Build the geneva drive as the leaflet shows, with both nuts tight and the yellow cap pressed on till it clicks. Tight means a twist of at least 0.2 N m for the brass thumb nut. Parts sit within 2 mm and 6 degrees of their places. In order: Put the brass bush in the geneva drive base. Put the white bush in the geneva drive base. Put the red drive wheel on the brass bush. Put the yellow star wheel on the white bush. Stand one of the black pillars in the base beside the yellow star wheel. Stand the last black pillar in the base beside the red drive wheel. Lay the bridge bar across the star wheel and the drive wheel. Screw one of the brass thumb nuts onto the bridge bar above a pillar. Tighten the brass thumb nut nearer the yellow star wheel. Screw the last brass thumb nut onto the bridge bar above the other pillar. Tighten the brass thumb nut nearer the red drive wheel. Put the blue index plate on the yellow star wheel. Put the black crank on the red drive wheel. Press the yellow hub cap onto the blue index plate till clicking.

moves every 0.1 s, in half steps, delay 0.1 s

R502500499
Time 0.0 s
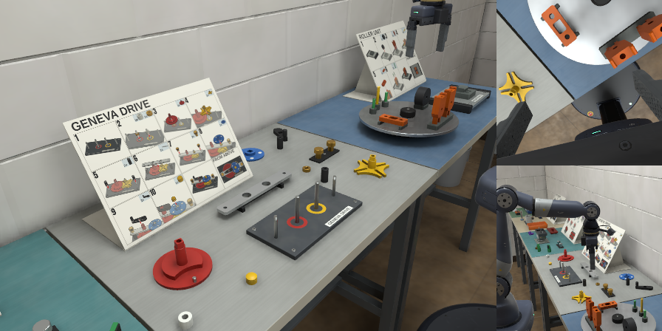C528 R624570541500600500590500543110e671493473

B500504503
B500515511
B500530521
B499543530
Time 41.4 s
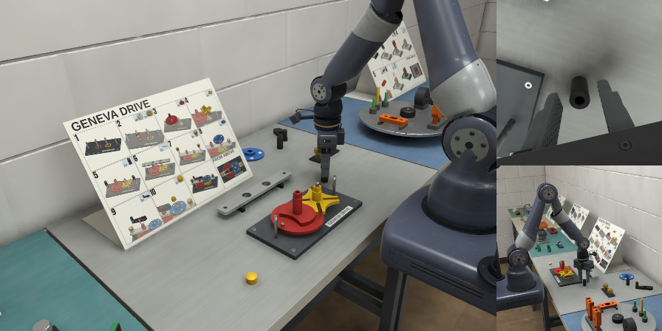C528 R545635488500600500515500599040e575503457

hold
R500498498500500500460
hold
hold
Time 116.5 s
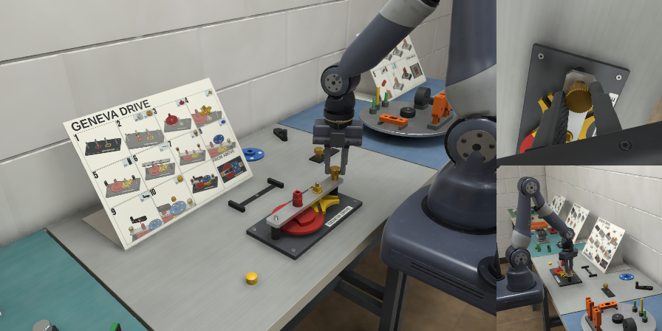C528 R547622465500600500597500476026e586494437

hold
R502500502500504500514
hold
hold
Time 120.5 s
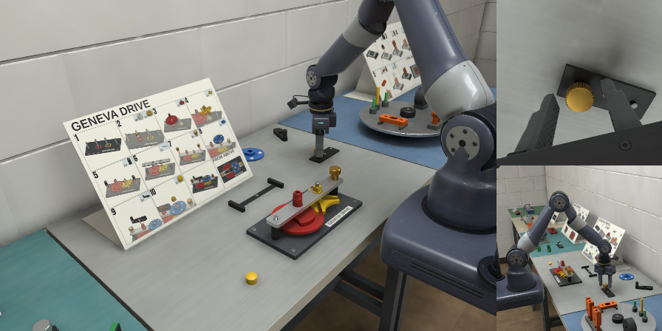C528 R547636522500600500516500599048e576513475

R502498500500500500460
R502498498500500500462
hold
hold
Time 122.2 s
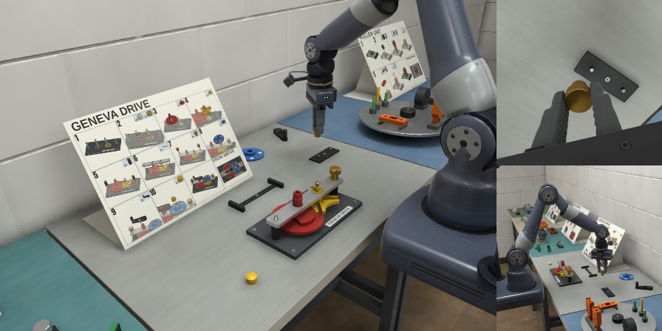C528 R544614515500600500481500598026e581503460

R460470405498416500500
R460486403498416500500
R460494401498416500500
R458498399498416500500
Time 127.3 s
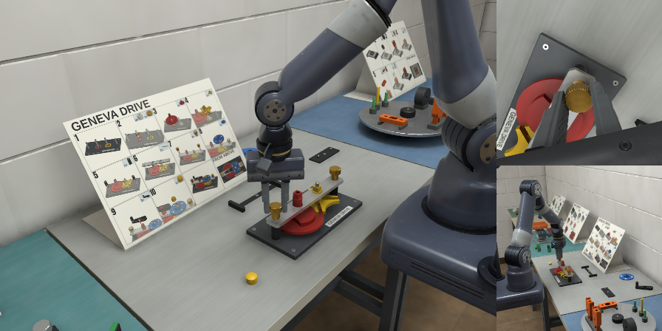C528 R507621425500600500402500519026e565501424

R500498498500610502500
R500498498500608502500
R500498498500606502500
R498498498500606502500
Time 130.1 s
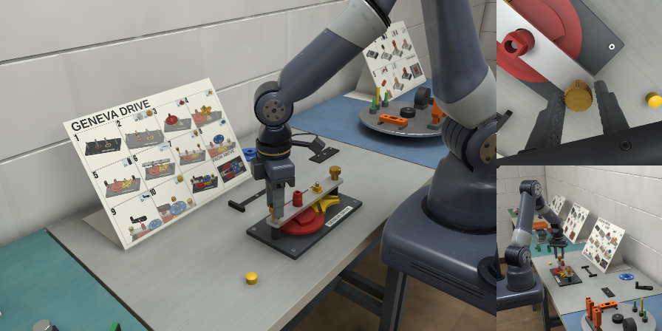C528 R507621425500600500524500403035e565501424

R502500502500496500500
R502500500500482500500
R502502500500464500500
R502502500500434500500
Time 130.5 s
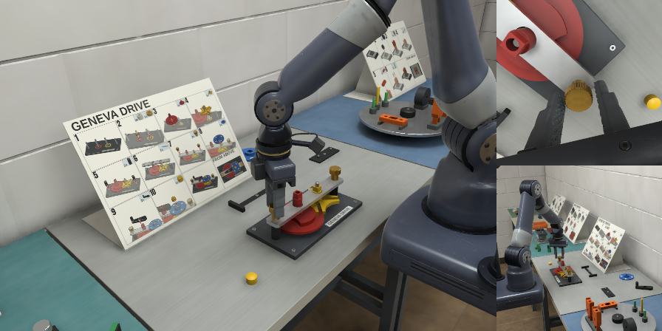C528 R507621424500600500533500406035e565501424

R502500502500408500500
R502498502500400500500
R502498500500398500500
R502498500500394500500
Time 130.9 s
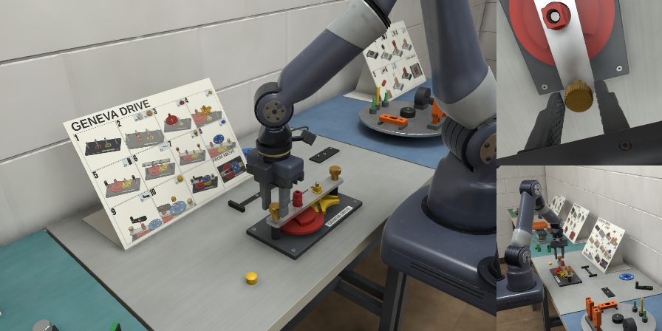C528 R507621425500600500580500439035e564501424

R502500502500392500500
R502500502500394500500
R502498502500396500500
R502498500500394498500
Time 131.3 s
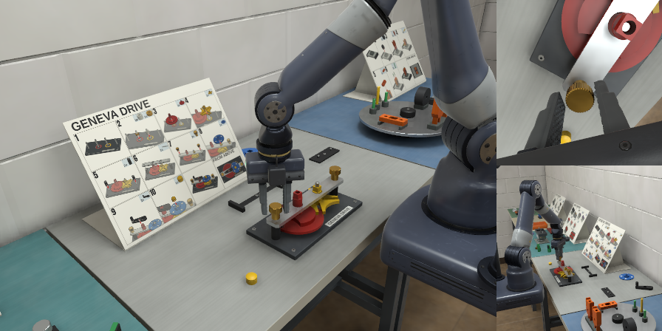C528 R507621425500600500597500525035e565501424

R502498500500394498500
R502500500500394500500
R502500502500394500500
R502498502500394498500
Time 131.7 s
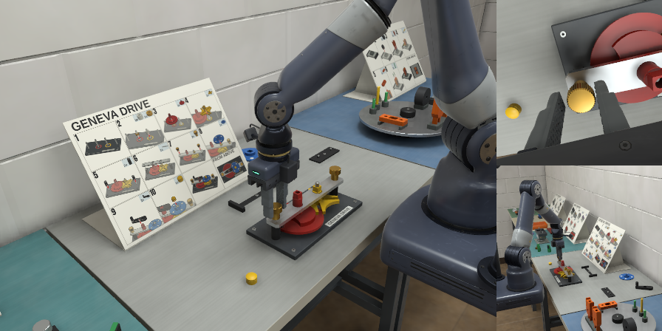C528 R507622424500600501549500587035e565501424

R502498502500396498500
R502498500498396500500
R502500500498396500500
R502500502500394500500
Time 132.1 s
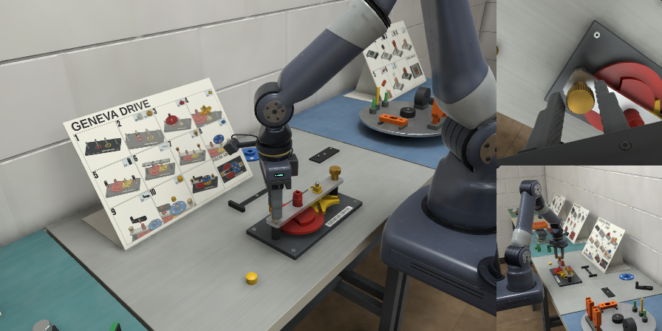C528 R507621424500600500482500598035e565501424

R502498502500394500500
R502498500500394500500
R502498500500396500500
R502500500500394500500
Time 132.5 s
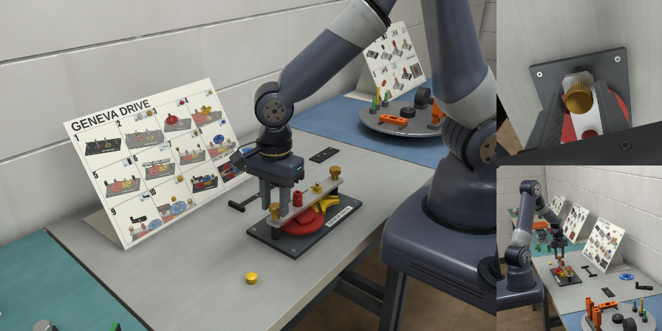C528 R507621425500600500417500555035e565501424

R502500500500394500500
R502498502500396500500
R502498502500394500500
R502498500500398500500
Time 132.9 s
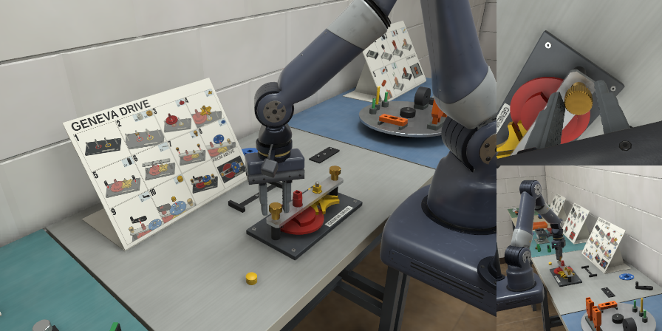C528 R507621424500600500403500478035e565501424

R502500500500396500500
R502500502500396500500
R502498502500404500500
R502498500500438500500
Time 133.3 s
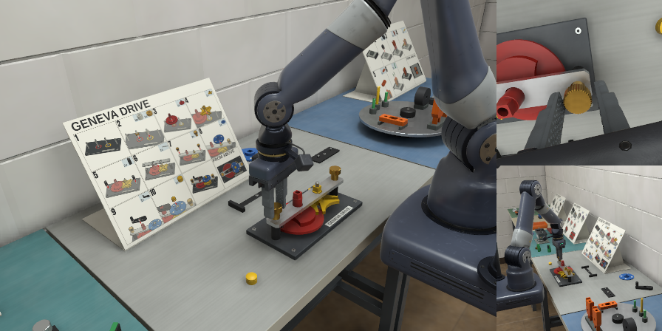C528 R507622425500600500455500411035e564501424

R502498500500478500500
hold
R502500502500500500466
hold
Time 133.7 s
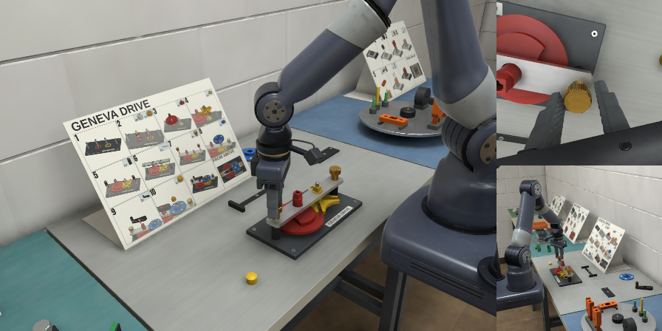C528 R507621424500600500472500404035e565501424

hold
hold
hold
hold
R502498498500546502500
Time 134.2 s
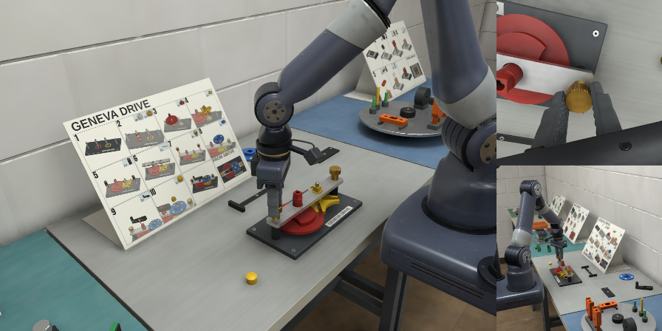C528 R507622425500600500473500404026e564501424

R502498498500592502500
R502498498500608500500
R502498498500608500500
R502498498500610502500
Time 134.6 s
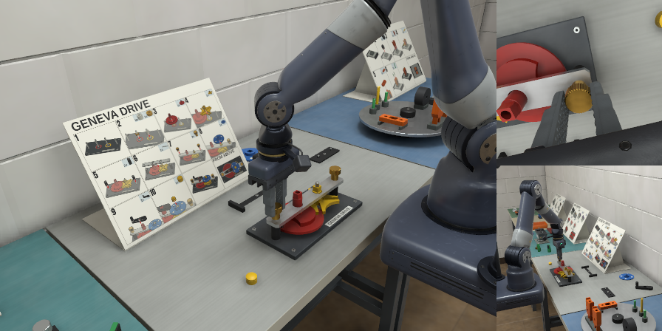C528 R507622425500600500420501440026e564501424

R502498498500608502500
R500498498500608502500
R500498498500612502500
R500498498500612502500
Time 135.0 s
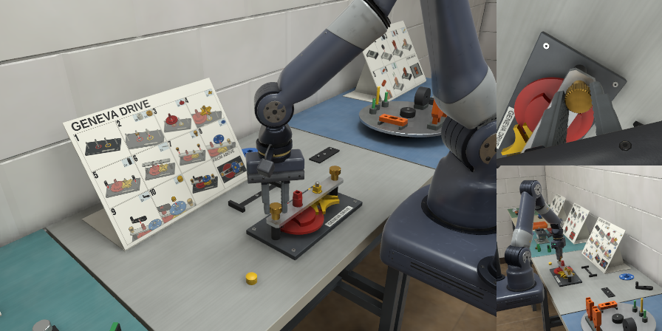C528 R507622425501600501402501517026e564501424

R500498498500608502500
R500498498500608504500
R500498498500610504500
R500498498502608502500
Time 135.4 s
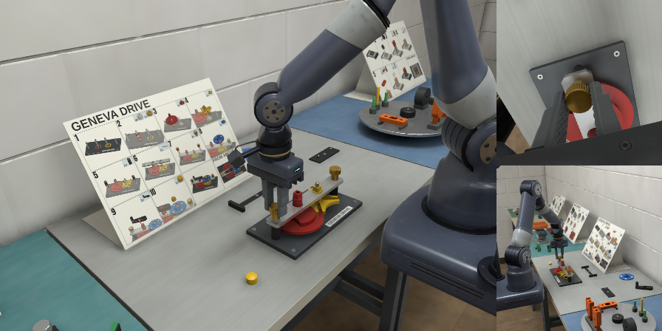C528 R507622425501600500446501584026e564501424

R500498498502608502500
R500498498502610502500
R500496498502610502500
R500496500502608502500
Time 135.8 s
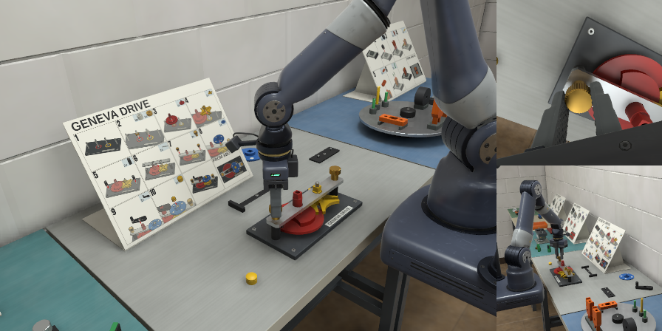C528 R508622425501600499524501597026e564501424

R500496500502610502500
R500496500502612500500
R500496500502610500500
R500496500502610500500
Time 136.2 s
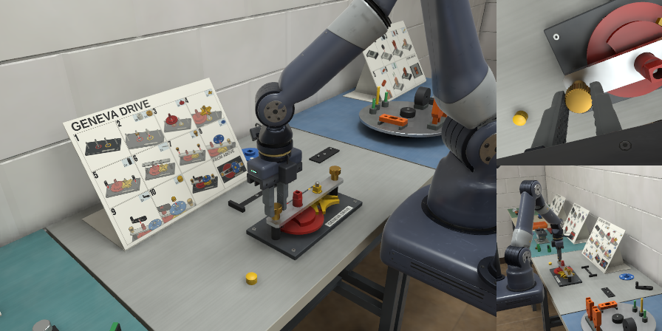C528 R507622425500600500582500557026e565501424

R500496500500610500500
R500496500500606500500
R500496500500608500500
R500496500500606500500
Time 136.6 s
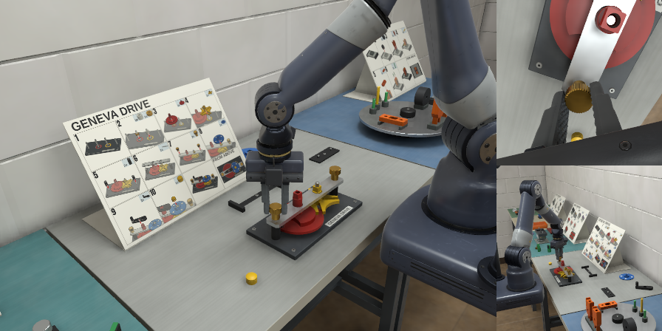C528 R507622425500600500595500468026e564501424

R502496500500608502500
R502496500500608502500
R502496500500600500500
R502496500500564500500
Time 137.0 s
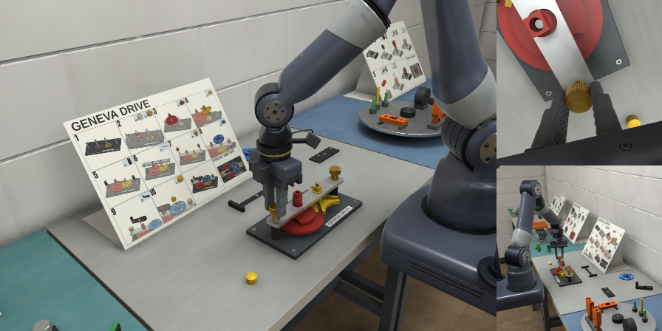C528 R507622425500600500542500409026e564501424

hold
hold
hold
R502496500500500500510
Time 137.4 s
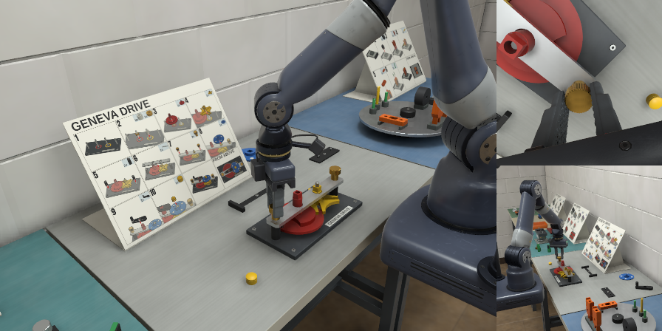C528 R507622425500600500524500403026e564501424

R502496500500500500509
hold
hold
R502500500500492500500
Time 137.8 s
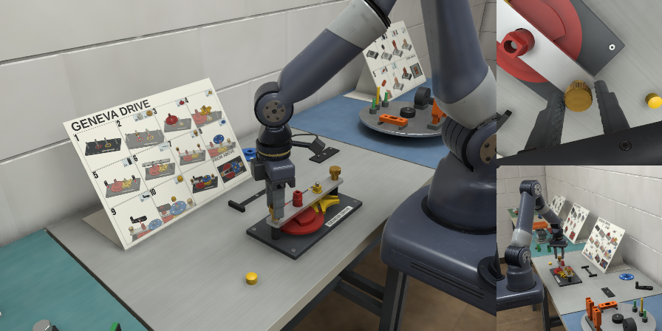C528 R507621425500600500524500403035e564501424

R502500500500476500500
R502500500500448500500
R502500502500418500500
R502500502500402500500
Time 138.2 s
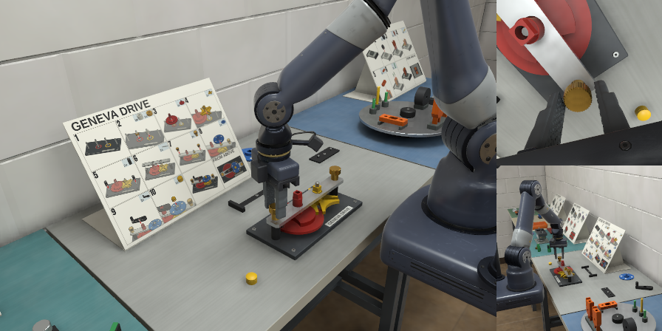C528 R507622424500600500559500419035e564501424

R502500502500396500500
R502500500500396500500
R502498500500394500500
R502498502500394500500
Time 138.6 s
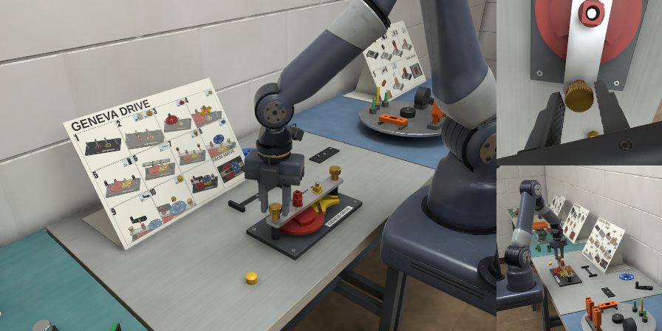C528 R507622424500600500597500475035e564501424

R502498502500394500500
R502498502500396498500
R502498500500394498500
R502500500498394500500
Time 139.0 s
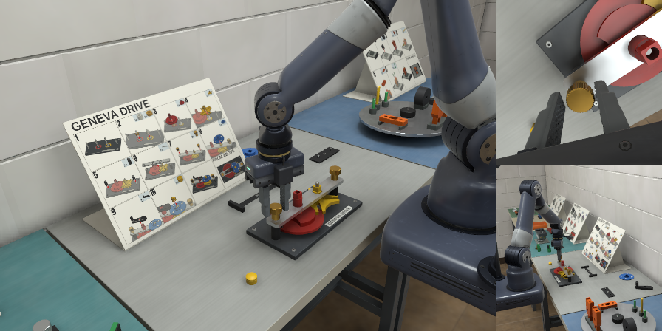C528 R507622425500600501585499553035e564501424

R502500500498396500500
R502498502500394500500
R502498502500396500500
R502500500500396500500
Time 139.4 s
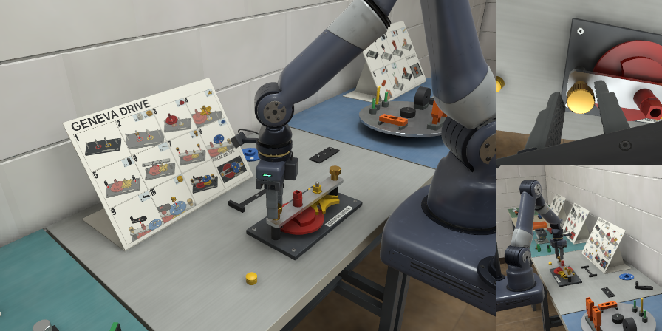C528 R507622425500600500512500599035e564501424

R502500500500394500500
R502498500500394500500
R502498502500394500500
R502498502500396500500
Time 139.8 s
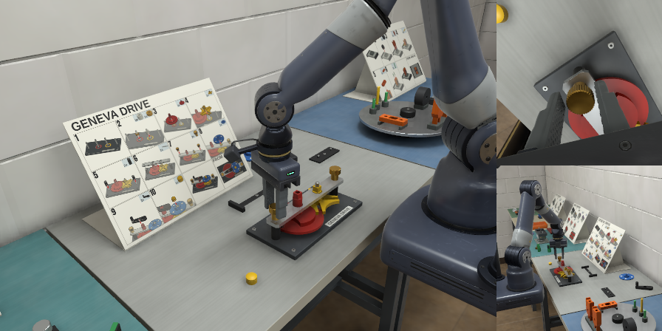C528 R507622424500600500445500583035e564501424

R502500500500394500500
R502500500500394500500
R502498502502396500500
R502498502502396500500
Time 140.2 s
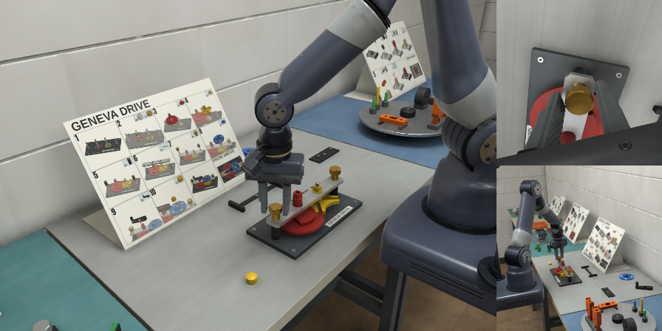C528 R507622424500600500402500518035e564501424

R502498500500396500500
R502500500500394498500
R502500502500394500500
R502498502500394500500
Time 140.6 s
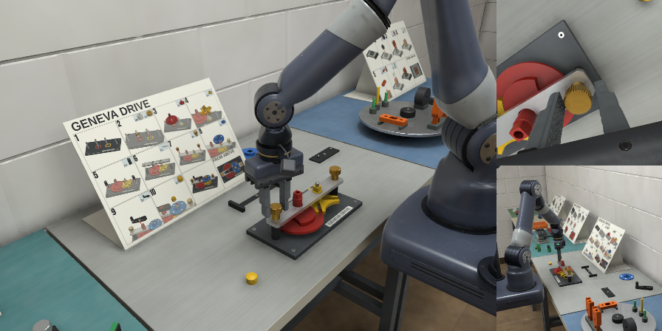C528 R507622424500600500419501442035e564501424

R502498502500394500500
R502498500500420500500
R502500500500464500500
R502498500500490500500
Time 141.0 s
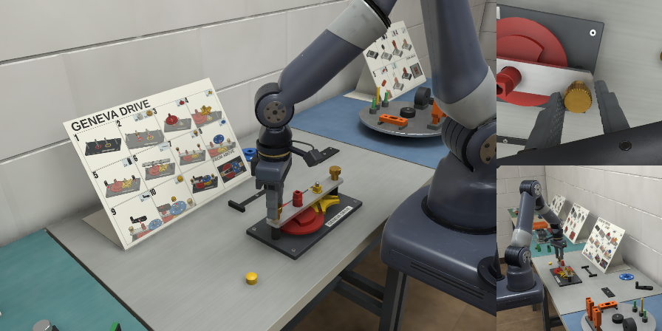C528 R507622424500600500471500404035e564501424

hold
R502498502500500500466
hold
hold
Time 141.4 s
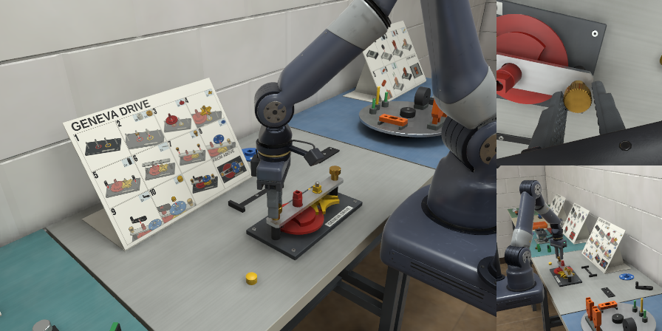C528 R507622425500600501473501404026e564501424

hold
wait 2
R502500498500546500500
R502500498500592502500
R502500498500610502500
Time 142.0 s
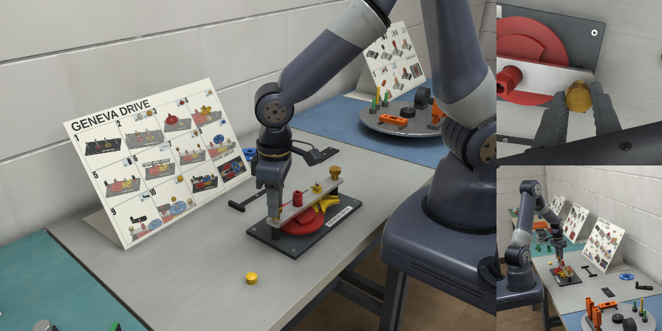C528 R507622425500600501461501408026e564501424

R502500498498610502500
R502500498498610502500
R502500498500610502500
R500500498500610502500
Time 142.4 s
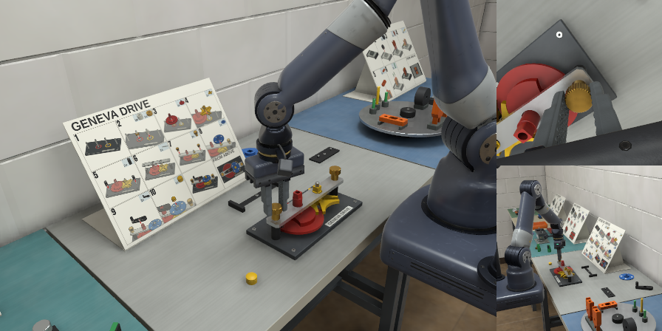C528 R507622425500600501406501466026e564501424

R500500498498608502500
R500500498498610502500
R500500498500610502500
R500500498500610504500
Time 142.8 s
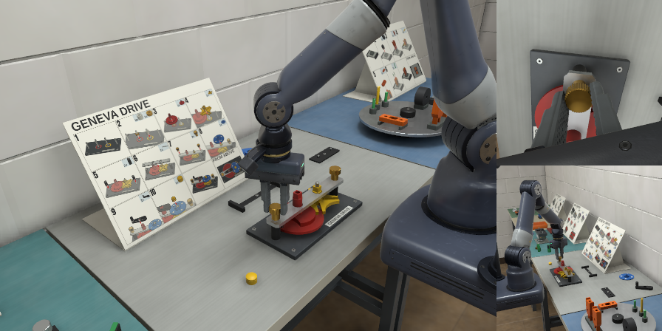C528 R507622425501600500411501546026e564501424

R500498498500610504500
R500498498502608502500
R500498498502608502500
R500498498502608502500
